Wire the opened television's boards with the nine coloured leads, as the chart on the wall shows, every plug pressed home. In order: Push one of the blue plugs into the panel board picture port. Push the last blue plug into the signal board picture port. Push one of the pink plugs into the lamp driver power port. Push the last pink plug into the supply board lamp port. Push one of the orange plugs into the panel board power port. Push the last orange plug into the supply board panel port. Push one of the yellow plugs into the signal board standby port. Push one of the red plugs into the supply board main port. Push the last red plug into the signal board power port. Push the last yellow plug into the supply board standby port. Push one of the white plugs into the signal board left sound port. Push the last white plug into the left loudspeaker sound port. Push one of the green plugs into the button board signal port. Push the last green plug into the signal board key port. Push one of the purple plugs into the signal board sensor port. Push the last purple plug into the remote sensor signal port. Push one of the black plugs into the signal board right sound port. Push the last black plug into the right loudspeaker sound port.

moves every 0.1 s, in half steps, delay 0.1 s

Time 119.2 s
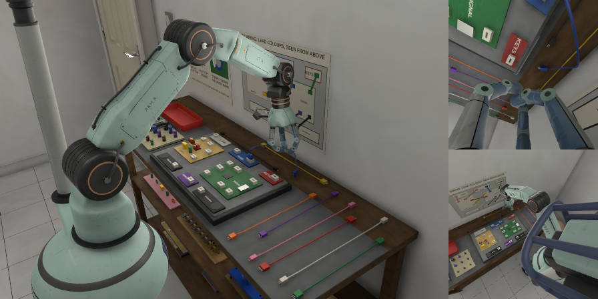C528 R538651526505599487589502546014t500489638i488493623m483510647e475549486

R544548540516554501500
R539548536511544502500
R525548524507530503500
R510544510504516502500
R502526503
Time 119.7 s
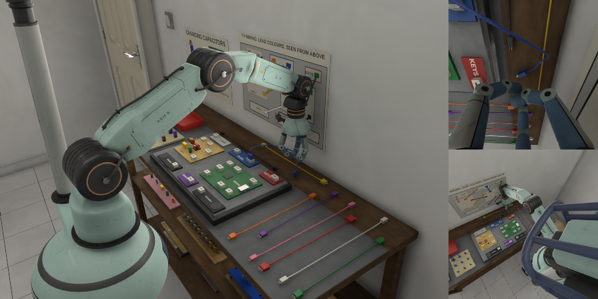C528 R548664536499600496600502503014t500489638i488493623m483510647e485568490

R500508500500502500500
hold
hold
Rt500495500i498498495m499501500
Ri496497493
Rt500495500
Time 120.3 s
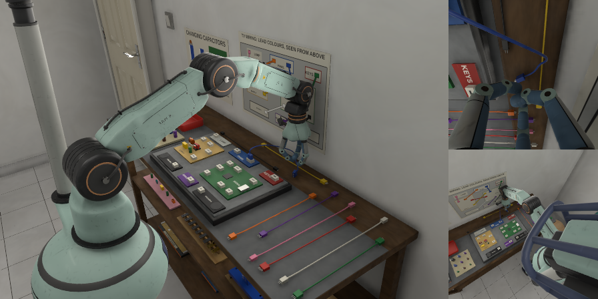C528 R548667536498600496600502500014t500488638i488493623m483510647e485570491

Rt500495500i497498494
hold
Ri499499496
Rt500500499i499500496
hold
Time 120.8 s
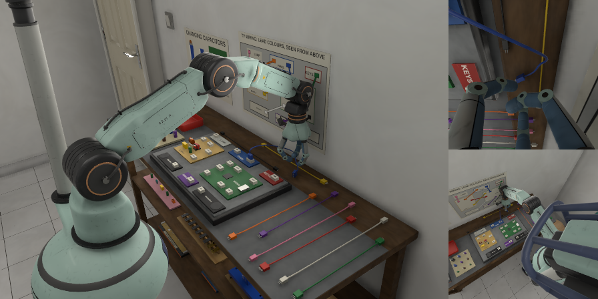C528 R548667536498600496600502500024t500481638i483490613m482511647e485570491

Ri499500497
Ri500500497
Ri500500497
Ri500500497
R500504500i500500497
R500520500498500494500i500500497
R500538500493502487500i500500497
R500546500493502487500
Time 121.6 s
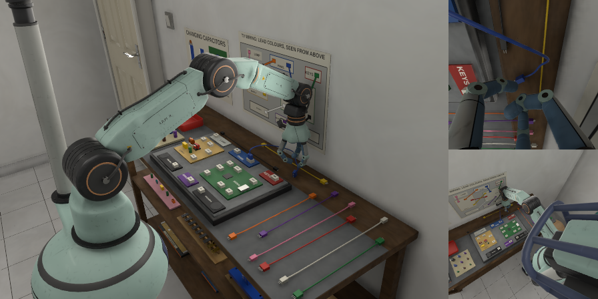C528 R548670536501600495600499500023t500482637i483490606m482511647e485570491

R500544500496502491500
R500532500
R500522500
hold
hold
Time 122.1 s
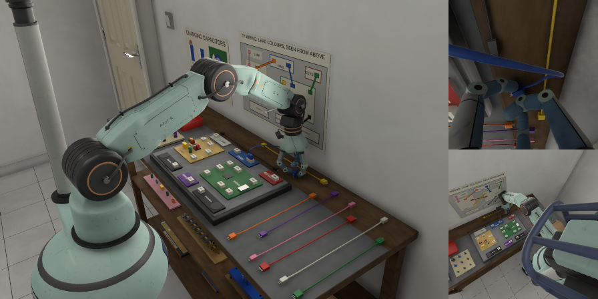C528 R548679536506600492600494499023t500482637i483490605m482511647e485574494

R500500500
hold
Rt500507500m503498501
hold
Rt500507500m503498501
Rm504497500
Rm504497500
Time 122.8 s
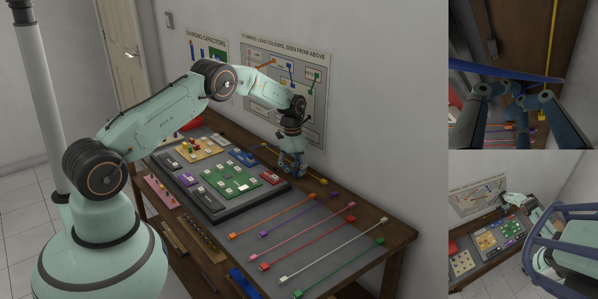C528 R548679536506600492600493499018t500488637i483490605m484509648e485574494

Rm504497500
Rm505496499
Rm507496497
Rm508495496
Rt500501499m508495496
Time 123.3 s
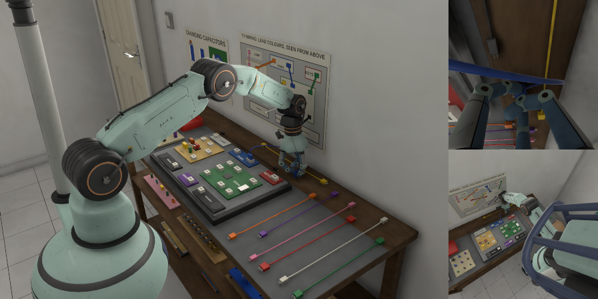C528 R548679536507599492600493499015t500490637i483490605m486508649e485574493

R500502500t500501499m508495496
Rt500500499
Rm507494496
Rt500501499
Rt500503498m506494496
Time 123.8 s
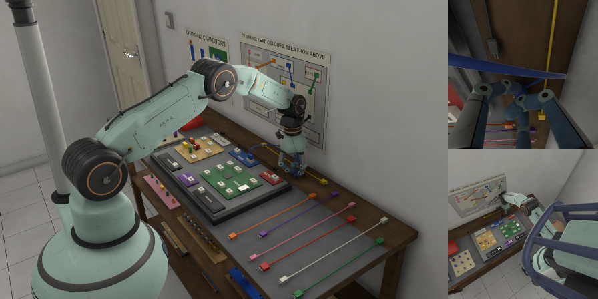C528 R548679536506599492600493499014t500488637i483490605m489507648e485574493

R502500499500496500500t500504497m505493496
R504498495500482500500
R507494493500470500500
R506494491500466500500
R506496491500464500500
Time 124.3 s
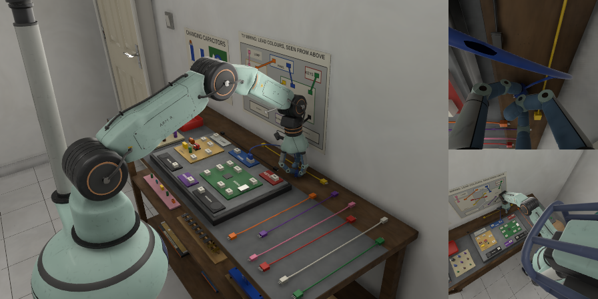C528 R549679535507599493599494511014t500488637i483490605m490507647e485573493

R506496491500464500500
R506496491500464500500
R507498490500466500500
R507500490500466500500
R506500491500464500500
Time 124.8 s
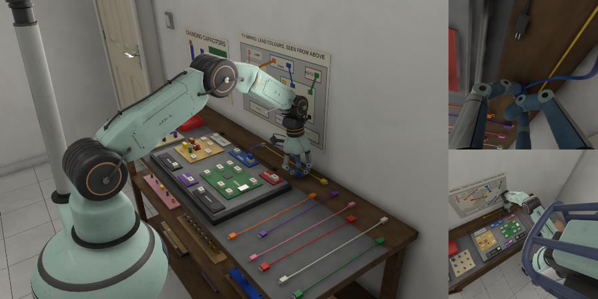C528 R551678533509599496590493544014t500488637i483490605m490507647e486570491

R506500491500464500500
R506500488502466496500
R505502489504466492500
R501502492507466485500
R499502496510464480500
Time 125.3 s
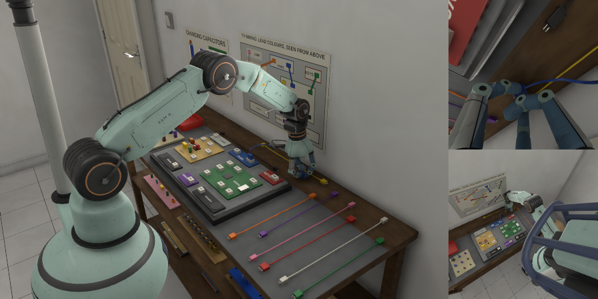C528 R552678530513599501570490571014t500488636i483490605m490507647e486567488

R496500495511464477500
R496502495510468476500
R498504497508472477500
R498504497506478478500
R498504497505488484500
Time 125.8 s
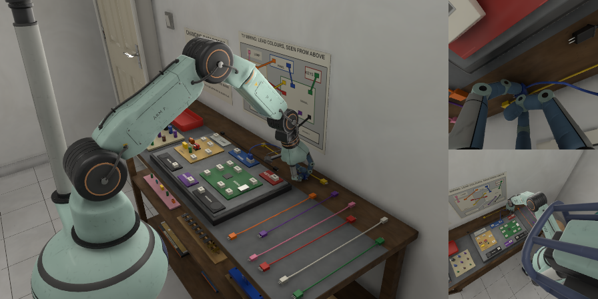C528 R552679529530594516540472587014t500488636i483490605m490507647e483558484

R497504500506496491500
hold
hold
hold
Rt500494501m496502500
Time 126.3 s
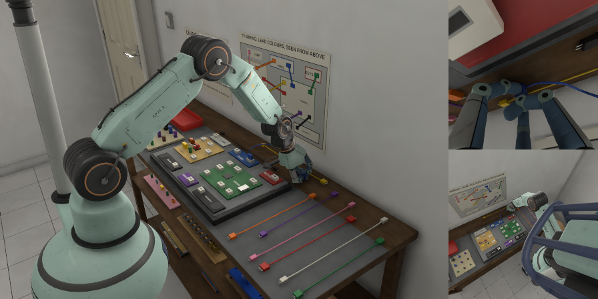C528 R552679529537590522533466588014t500488636i483490605m490507647e482557484

Rt500495500
Rt500495500m496501500
Rt500495500m496502500
Rt500497501m497502500
Rt500499501
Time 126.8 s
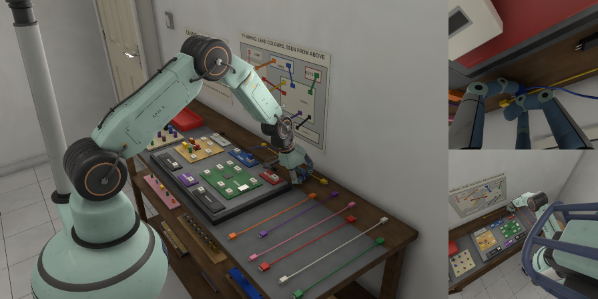C528 R552679529537590521533466588020t500482637i483490605m486508647e482557484

Rt500501500m499501500
Rt500501500
hold
hold
R500492500
